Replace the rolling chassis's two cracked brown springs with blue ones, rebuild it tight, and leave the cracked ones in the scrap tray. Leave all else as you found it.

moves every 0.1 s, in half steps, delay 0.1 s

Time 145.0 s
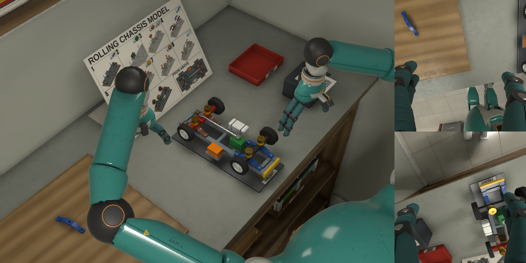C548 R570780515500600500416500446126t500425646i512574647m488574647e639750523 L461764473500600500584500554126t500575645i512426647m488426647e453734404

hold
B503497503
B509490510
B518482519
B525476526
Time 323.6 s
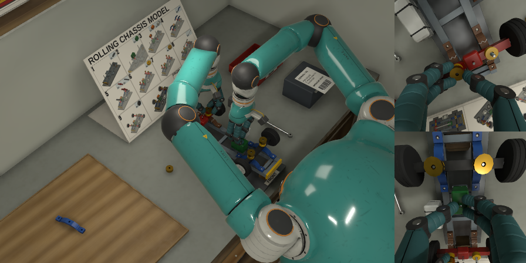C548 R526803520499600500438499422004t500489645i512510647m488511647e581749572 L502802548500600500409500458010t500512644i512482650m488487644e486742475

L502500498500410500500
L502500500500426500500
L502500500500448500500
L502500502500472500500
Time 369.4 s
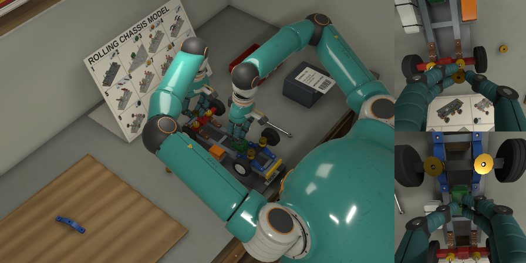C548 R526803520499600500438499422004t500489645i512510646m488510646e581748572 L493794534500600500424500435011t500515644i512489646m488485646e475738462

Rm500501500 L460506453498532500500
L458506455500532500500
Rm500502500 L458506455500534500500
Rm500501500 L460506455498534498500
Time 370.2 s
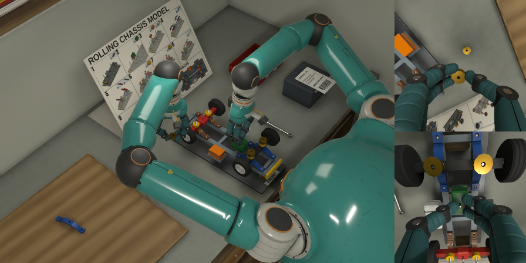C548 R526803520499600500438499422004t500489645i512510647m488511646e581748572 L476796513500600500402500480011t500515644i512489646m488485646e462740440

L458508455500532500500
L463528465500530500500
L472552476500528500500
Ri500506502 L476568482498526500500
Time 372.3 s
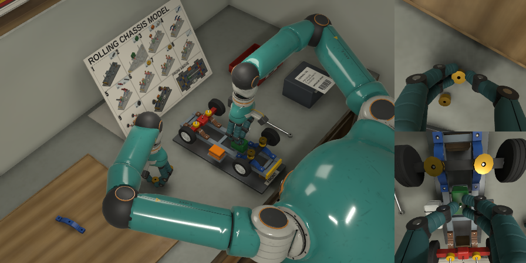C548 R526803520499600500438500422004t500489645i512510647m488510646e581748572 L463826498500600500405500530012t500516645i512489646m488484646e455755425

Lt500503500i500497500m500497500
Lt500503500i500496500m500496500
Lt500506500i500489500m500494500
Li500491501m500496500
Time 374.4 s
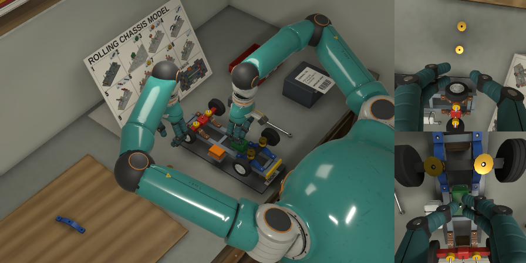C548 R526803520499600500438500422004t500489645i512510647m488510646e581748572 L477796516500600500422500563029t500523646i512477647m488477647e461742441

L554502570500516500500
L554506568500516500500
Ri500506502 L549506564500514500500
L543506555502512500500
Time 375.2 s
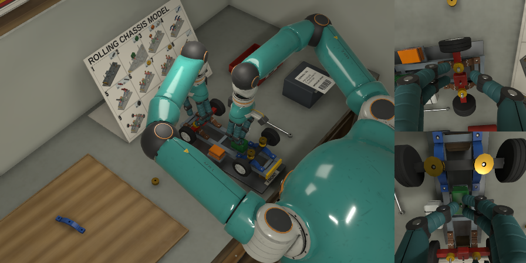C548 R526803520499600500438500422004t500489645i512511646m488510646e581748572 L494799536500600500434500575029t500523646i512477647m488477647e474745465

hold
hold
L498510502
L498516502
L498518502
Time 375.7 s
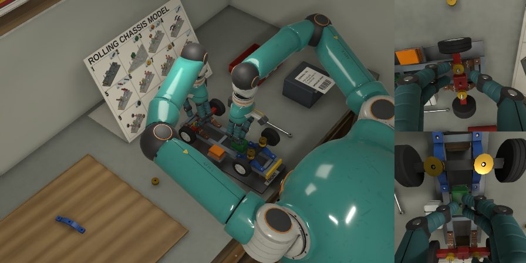C548 R526803520499600500438500422004t500489645i512510646m488510646e581748572 L493800536500600500434500575029t500523646i512477647m488477647e474745464

L498518502
L500518502
L500516502
L500512502
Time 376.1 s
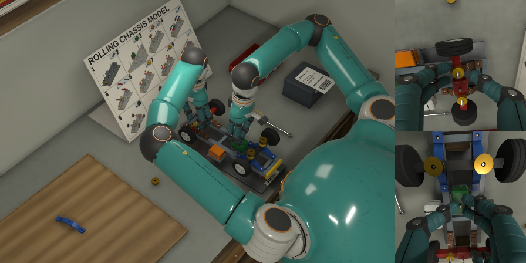C548 R526803520499600500438500422004t500489645i512510646m488510646e581748572 L494804536500600500434500575029t500523646i512477647m488477647e473747465

hold
L498502502
hold
Lt500495500i500505500m500504500
Lt500494500m500505500
Lt500494500i500506500m500505500
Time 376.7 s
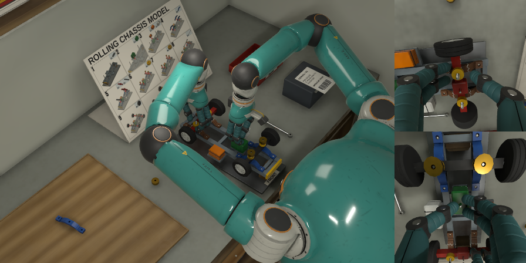C548 R526803520499600500438500422004t500489645i512510646m488510646e581748572 L493805536500600500434500575028t500523646i512478647m488478647e473748465

Lt500494500i500506500m500505500
Ri500506503 Lt500494500i500506500m500505500
Lt500494500i500506500m500505500
Lt500499500i500506500m500502500
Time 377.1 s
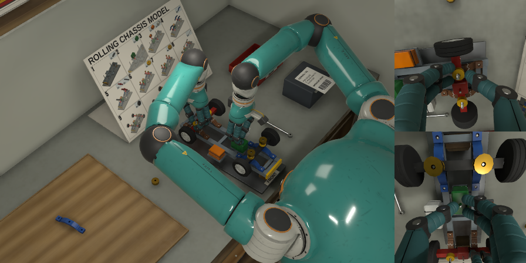C548 R526803520499600500438500422004t500489645i512510646m488510646e581748572 L494805536500600500434500575014t500515646i512485647m488483647e473748465

Lt500494497i500505498m500504498
Lt500488494i500508496m500509496
Lt500483492i500511494m500511495
Lt500485493i500512495m500511496
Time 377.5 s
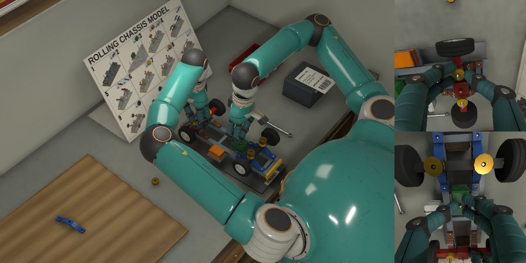C548 R526803520499600500438500422004t500489645i512510646m488510646e581748572 L494804536500600500434500575011t500513646i512486647m488485646e473748465

Rt500495503 Li500513495m500512496
hold
hold
Rt500494503
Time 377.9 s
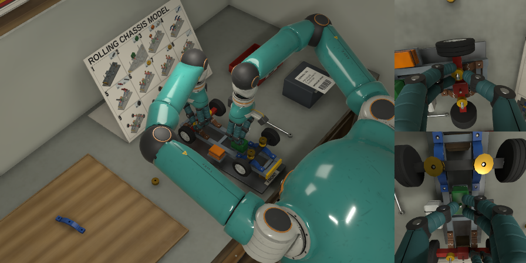C548 R526803520499600500438500422004t500489645i512511647m488510646e581748572 L494805536500600500434500575009t500512645i512486647m488485646e473748465

hold
Ri500505503
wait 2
Rt500494503 L498500502
L498496502
L498494502
Ri500506503 L498494502
hold
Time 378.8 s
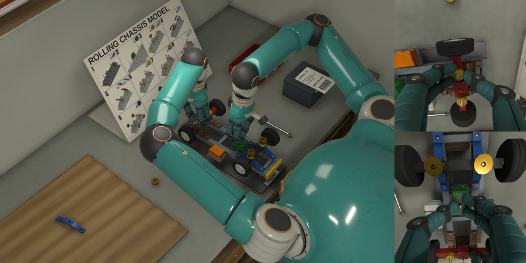C548 R526803520499600500438500422004t500489645i512510647m488510646e581748572 L493804536500600500434500575009t500512645i512487647m488485647e473748465

hold
hold
L500494502
L500486502
L498482502
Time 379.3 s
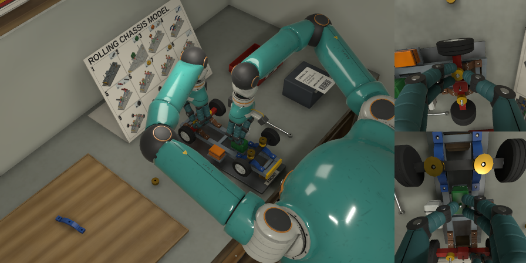C548 R526803520499600500438500422004t500489645i512510647m488510646e581748572 L494803536500600500434500575009t500512645i512487647m488485647e473747465

L498480500
L498474500500494500500
L494470495500488500500
Rt500494502 L474480472498488500500e484480471
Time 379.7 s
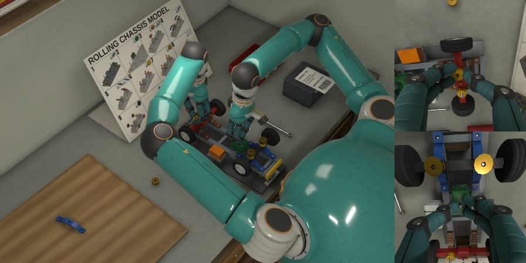C548 R526803520499600500438500422004t500489645i512510647m488510646e581748572 L494798536500600500432500574009t500512645i512487647m488485647e474745464

L452496450498490500500
Ri500506502 L443508437500490500500
L442506435500490498500
L444508434500490498500
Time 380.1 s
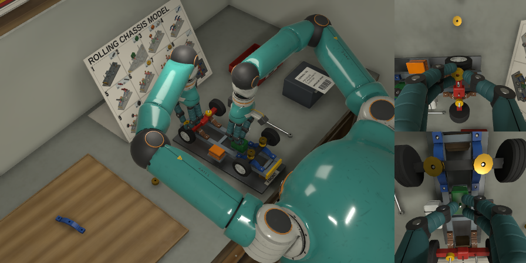C548 R526803520499600500438499421004t500489645i512510647m488510646e581749572 L485795527499600500426499568009t500512645i512487647m488485647e468742454

L449510438500492500500
R502524502t500495503 L460530451498494500500t500487495m500513495
L473552470498496500500
L487568487
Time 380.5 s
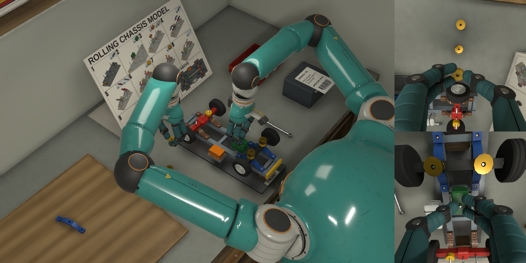C548 R526803520499600500438499422004t500489645i512510646m488510646e581749572 L475799513500600500422500563009t500512645i512487647m488485647e461744440

L493576493
Ri500506503 L496576494
L496568494
L496548496
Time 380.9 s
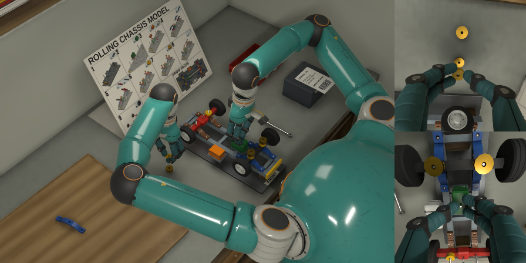C548 R527803520499600500438500422004t500489645i512511646m488511646e581749572 L473814510500600500422500562009t500513645i512487646m488486646e458751438

L496528498e500506500
Rt500494503 L498520502
L498518504
L498516500
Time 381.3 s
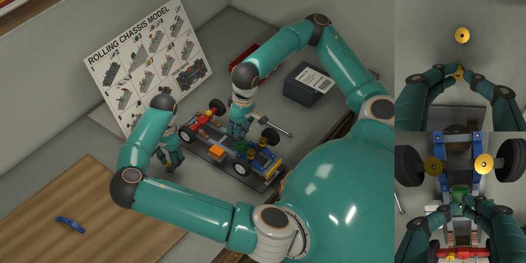C548 R527803520499600500438500422004t500489645i512511647m488511646e581748572 L473821510500600500422500562009t500513646i512488646m488486646e458754437

hold
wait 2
Lt500493497i500506498m500506498
Ri500505503 Lt500501500i500501500m500501500
Lt500502500i500498500m500498500
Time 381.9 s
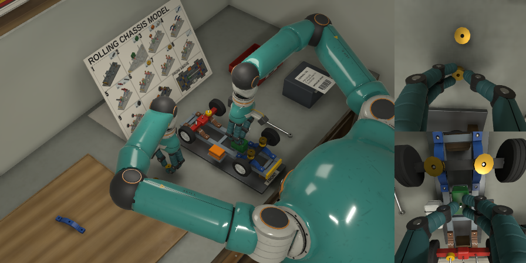C548 R527803520499600500438500422004t500489645i512511647m488511646e581748572 L473823510500600500422500562009t500513646i512487646m488486646e458755438

Lt500502500i500497500m500497500
Lt500503500i500496500m500496500
Lt500508500i500492500m500492500
hold
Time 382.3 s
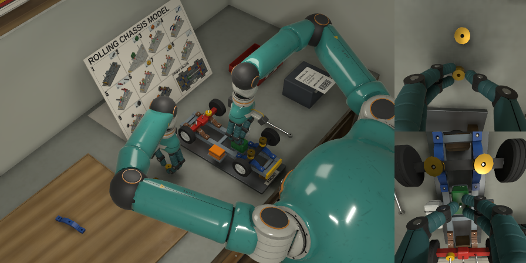C548 R526803520499600500438500422004t500489645i512510647m488511646e581748572 L473823510500600500422500562016t500516646i512485647m488483647e458755438

Rt500494502 Lm500496500
Li500497500
hold
L500500502
L498496502
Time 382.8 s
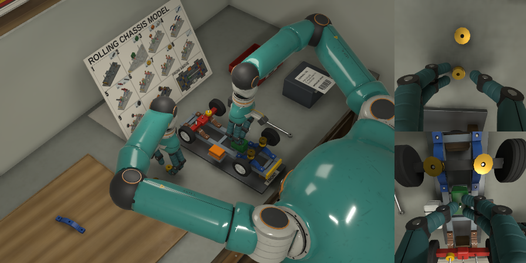C548 R526803520499600500438499422004t500489645i512510647m488511646e581748572 L473823510500600500422500562029t500524646i512477647m488477647e458755438

L500480502
Ri500507503 L500458502500496500500
L500442502500494500500
L500436500
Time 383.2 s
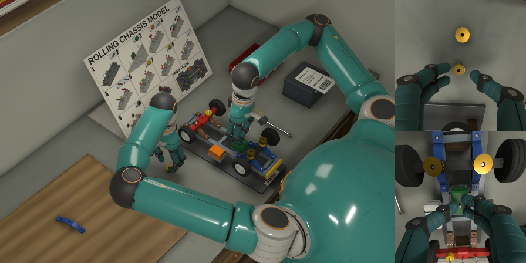C548 R526803520499600500438499422004t500488645i512510647m488511646e581748572 L473818510500600500421500562030t500524646i512477647m488477647e458752437

L505432508498496500500
Rt500495503 L514424519500494498500
L525430534500492498500
L532450546500492500500
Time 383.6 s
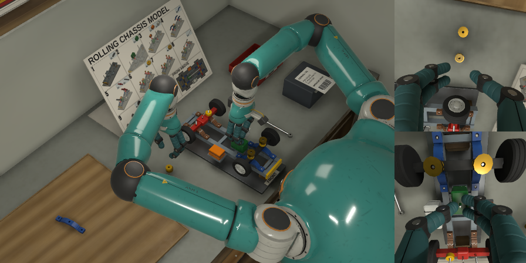C548 R526803520499600500438499422004t500489645i512510646m488511646e581748572 L474803511500600500419500559030t500524646i512477647m488477647e460746438

Ri500507503 L543476557498494500500
L551492564498494500500
L554502570500494500500e540494571
L554506572502494500500e546494568
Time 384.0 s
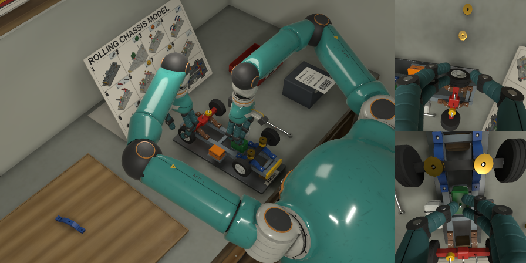C548 R526803520499600500438500422004t500489645i512510647m488511646e581748572 L484795523500600499416501554030t500524646i512477647m488477647e466743451

L554504572500494500500e550500568
L554500572500494500500
L554510566500494500500
L549500564502494502500
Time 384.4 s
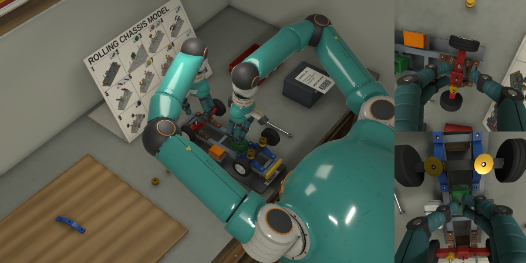C548 R526803520499600500438500422004t500489645i512510647m488511646e581749572 L495796538501600499414501550030t500524646i512477647m488477647e477743467

L536510547
L516520523
L500522506
hold
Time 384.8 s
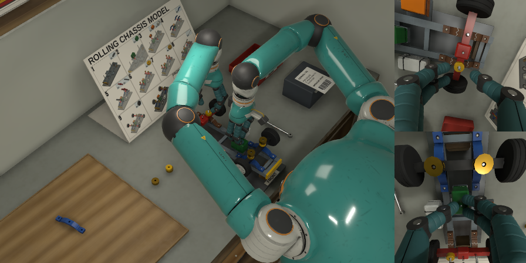C548 R527803520499600500438499422004t500489645i512511647m488511646e581748572 L503798548500600499412500548030t500524646i512477647m488477647e486744476

hold
hold
L498512502
L496522502
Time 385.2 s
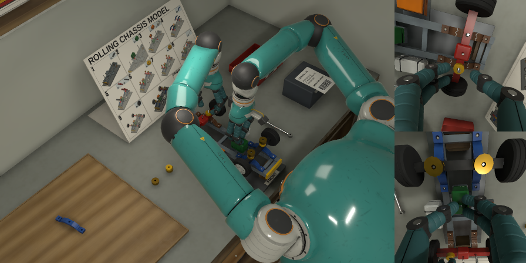C548 R526803520499600500438499422004t500489645i512510647m488511646e581748572 L503799548500600500412500548030t500524646i512477647m488477647e485745476

L498528502
Ri500507502 L498526500
L498516500
hold
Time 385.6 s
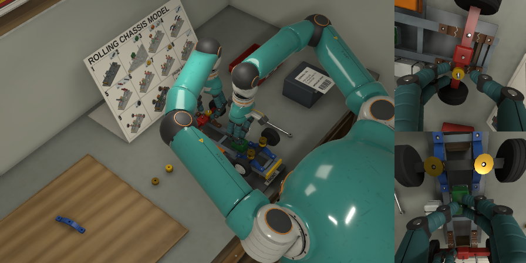C548 R527803520499600500438500422004t500489645i512511647m488511646e581749572 L503805548500600500412500548030t500524646i512477647m488477647e485747476

hold
Lt500495500i500505500m500504500
Ri500506503 Lt500494500m500505500
Lt500494500i500506500m500505500
Rt500493503 Lt500494500i500506500m500505500
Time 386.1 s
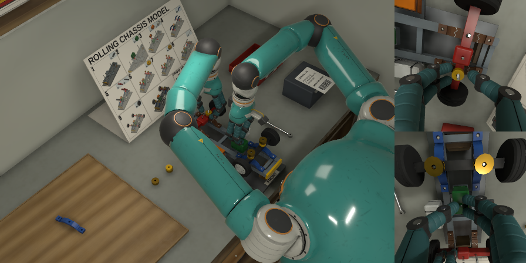C548 R527803520499600500438500422004t500490645i512511646m488511646e581748572 L503805548500600500412500548022t500519646i512481647m488480647e484747476

Ri500505503m500499501 Lt500494500i500506500m500505500
Lt500494500i500506500m500505500
Lt500499500i500506500m500505500
Lt500495498i500504499m500503499
Rt500494502m500501500 Lt500489495i500507496m500507497
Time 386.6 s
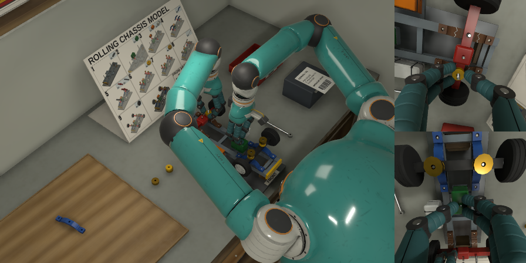C548 R526803520499600500438499421004t500489645i512510647m488510647e581748572 L503805548500600500412500548012t500515647i512486648m488484647e484747476

Lt500483492i500511494m500510495
Lm500511495
Lt500490496i500509497m500506498
Ri500507503 Li500506498m500507497
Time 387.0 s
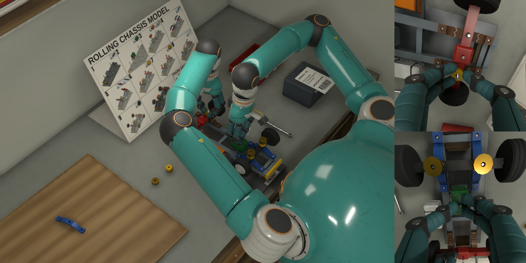C548 R526803520499600500438499421004t500488645i512510646m488509646e581749572 L503805548500600500412500548008t500512645i512488646m488486646e484747476

Li500504499m500508497
Rm500502501
Rt500495503
Lt500489495i500505498m500509496
Lt500488494i500506498m500510496
Ri500507503 Lt500486494i500507498m500511496
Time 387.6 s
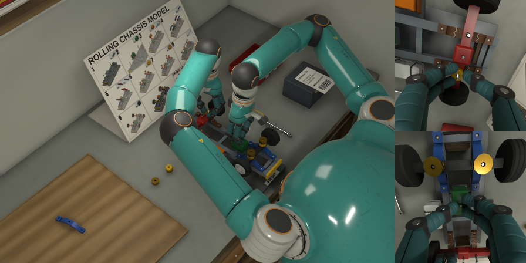C548 R526803520499600500438499422004t500489645i512510647m488510647e581749572 L503805548500600500412500548007t500512645i512489645m488486646e484747476

hold
Rm500502501 L500498500t500487494
L500494500i500507497
L500486500
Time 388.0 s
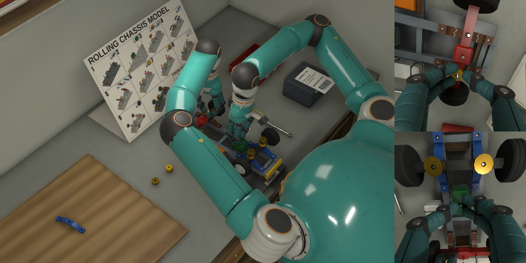C548 R526803520499600500438499422004t500489645i512510647m488510647e581749572 L503805548500600500412500548007t500512645i512489646m488486646e484747476

L500480500
L500476502
Rm500503501 L500476500
Rm500503500 L496470496t500489495i500504498m500509496
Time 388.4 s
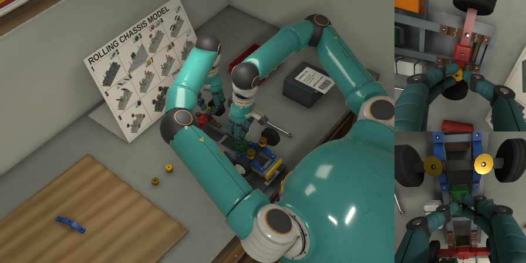C548 R526803520499600500438499422004t500489645i512510647m488510647e581749572 L503801548500600500412500548006t500512645i512490645m488486646e485745476

L485468487t500492496i500503499m500508497
L463480461500504500500
Rm500500501 L440498435500508498500
Rm500499500 L429506424500508498500t500491496
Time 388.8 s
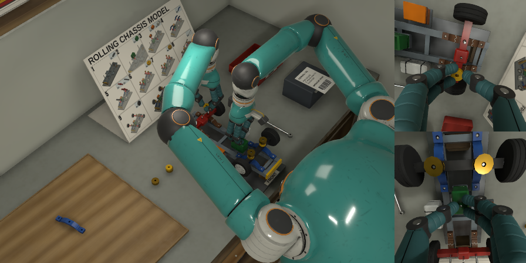C548 R527803520499600500438499422005t500489645i512511647m488512646e581749572 L500795543499600500413500549007t500511645i512489646m488486646e481742471

Rm500498500 L429504424500508500500t500492497
L432504425498510500500t500490496i500505498m500510496
Rm500498500 L431504423498510500500t500492497i500504499m500508497
Rm500498500 L431504423498508498500
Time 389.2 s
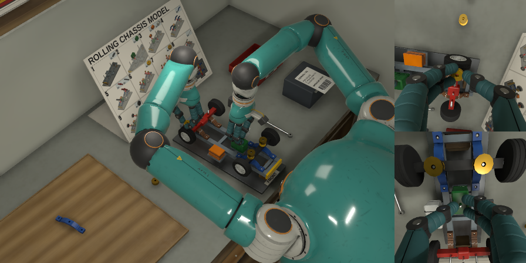C548 R526803520499600500438499421005t500489645i512510647m488512647e581749572 L485796526500600500416499555007t500511645i512489646m488486646e467742454

Rm500498500 L431502423500508498500
L433502423498510500500e471498416
L440508429498508500500e480496423
Rm500497500 L458532451498506500500e483510445
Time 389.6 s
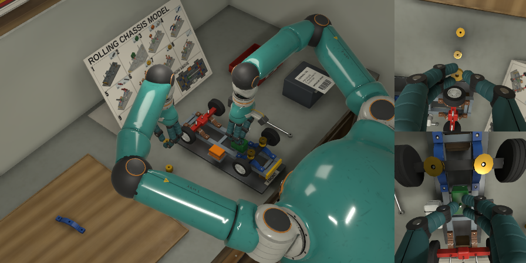C548 R526803520499600500438499421005t500489645i512510647m488511647e581748572 L471796509500600500420500560007t500512645i512489646m488486646e459743435

L478558474
L487566487
L487566489
L489566489
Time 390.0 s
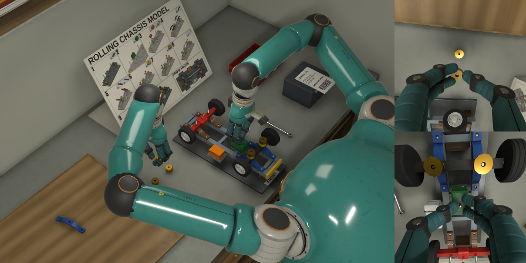C548 R526803520499600500438499421004t500489645i512510647m488511647e581748572 L465806501500600500422500563007t500512645i512489646m488486646e457747427

L489562489
Rm500497499 L494538495
hold
Rt500495502i500508502 L500502502
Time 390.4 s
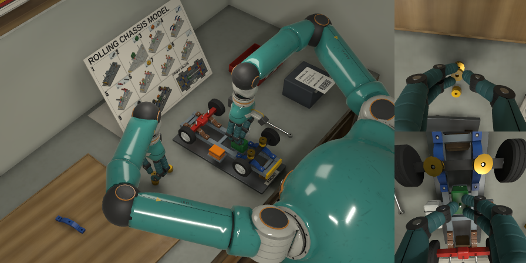C548 R526803520499600500438499421004t500489645i512510647m488511647e581748572 L463818499500600499422500563007t500512645i512489646m488486646e455752425

Rm500499500
Rm500501500 L498502500
Ri500507503m500502501 L496508500
Rt500494503 L494516502
